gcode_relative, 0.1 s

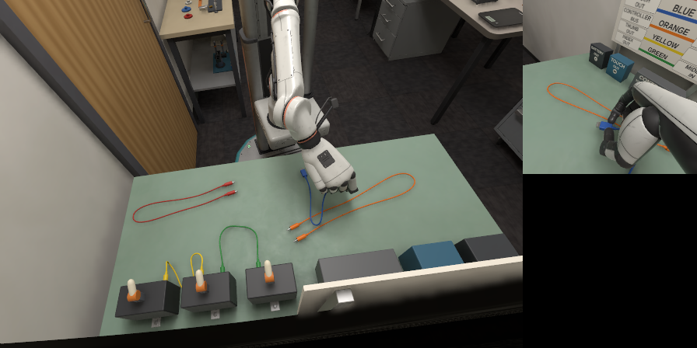R 568 17 55, -7 30 -95, 98 21 -1, 2, tips 24 49 154, 26 81 157, 9 64 89, -14 61 79, -31 60 72. Base. Camera 927 -283 748, -56 8 -82, 27 96 -9

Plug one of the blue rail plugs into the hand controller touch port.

G91 G1 X7.4 Y-0.3 Z1.1 A-0.5 B-0.1 C-5.2 S0.0
